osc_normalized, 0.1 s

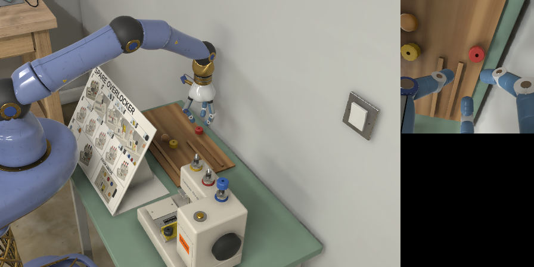R 651 -98 95, 0 0 -100, 88 -48 0, 39, tips 0 -28 147, 24 14 146, -24 14 146. Base. Camera -288 -1024 1037, 57 56 -61, 72 -69 4

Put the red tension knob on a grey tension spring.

[0.027, 0.035, -0.059, 0.003, -0.003, 0.106, 0.44, 0.000, 0.000, 0.000, 0.000, 0.000, 0.000, 0.000, 0.000, 0.000, 0.000, 0.000, 0.000]
